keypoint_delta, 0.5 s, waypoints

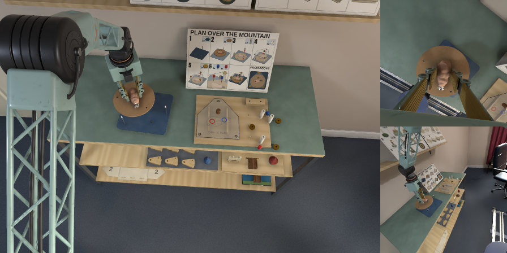R -246 1062 711, 0 100 0, 93 0 37, 45. Base. Camera 2021, 1 89 46, 100 -1 0

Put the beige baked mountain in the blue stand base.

R532543496511500519490500479 B500500500
